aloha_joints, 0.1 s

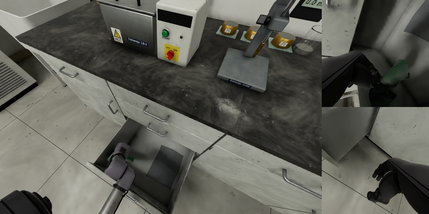R joints -46 0 132 0 -74 0, 131 -270 357, -43 0 -90, 90 0 -43, 41, tips 15 19 124, 23 75 125, 5 75 125, -11 40 66, -27 38 59. L joints -32 -9 117 -36 -55 -1, 260 329 370, -15 47 -87, -99 -8 13, 0, tips 14 -39 124, 21 -50 126, 5 -48 125, -12 -43 55, -28 -40 51. Torso joints 70. Base. Head 29 57. Camera 221 33 1170, 47 26 -84, 48 -88 0
[-0.567, -0.155, 2.048, -0.625, -0.961, -0.011, 0.00, 0.014, -0.039, 0.124, 0.021, -0.050, 0.126, 0.005, -0.048, 0.125, -0.012, -0.043, 0.055, -0.028, -0.040, 0.051, -0.798, 0.003, 2.298, 0.007, -1.299, 0.002, 0.43, 0.015, 0.019, 0.124, 0.023, 0.075, 0.125, 0.005, 0.075, 0.125, -0.011, 0.040, 0.066, -0.027, 0.038, 0.059, 0.070, 0.000, 0.000, 0.000, 0.500, 1.002]

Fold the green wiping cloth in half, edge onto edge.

[-0.562, -0.135, 2.054, -0.545, -0.999, -0.024, 0.00, 0.022, -0.081, 0.099, 0.019, -0.025, 0.112, 0.005, -0.028, 0.111, -0.012, -0.042, 0.056, -0.027, -0.039, 0.051, -0.798, 0.001, 2.297, 0.006, -1.299, 0.000, 0.43, 0.016, 0.018, 0.125, 0.023, 0.075, 0.125, 0.005, 0.075, 0.126, -0.012, 0.040, 0.066, -0.027, 0.038, 0.059, 0.070, 0.000, 0.000, 0.000, 0.500, 1.002]
